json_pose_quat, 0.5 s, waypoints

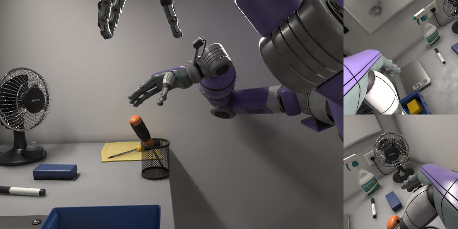R 563 -155 222, 60 55 -58, 67 -74 0, 96, tips 15 -12 123, 21 103 125, 4 107 126, -13 107 122. L 557 111 383, 0 0 -100, -100 0 0, 96, tips 15 12 123, 21 -106 124, 4 -106 125, -13 -107 122. Camera 537 657 354, -5 -98 -21, -100 5 0
{"right": {"position": [0.563, -0.155, 0.222], "rotation": [0.166, -0.830, -0.317, -0.428], "gripper": 0.096, "thumb": [0.015, -0.012, 0.123], "index": [0.021, 0.103, 0.125], "middle": [0.004, 0.107, 0.126], "ring": [-0.013, 0.107, 0.122]}, "left": {"position": [0.557, 0.111, 0.383], "rotation": [0.001, 0.708, -0.707, 0.000], "gripper": 0.096, "thumb": [0.015, 0.012, 0.123], "index": [0.021, -0.106, 0.124], "middle": [0.004, -0.106, 0.125], "ring": [-0.013, -0.107, 0.122]}}

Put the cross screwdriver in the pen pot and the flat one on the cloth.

{"right": {"position": [0.558, -0.159, 0.285], "rotation": [0.155, -0.844, -0.323, -0.399], "index": [0.021, 0.106, 0.124]}, "left": {"position": [0.557, 0.111, 0.384]}}
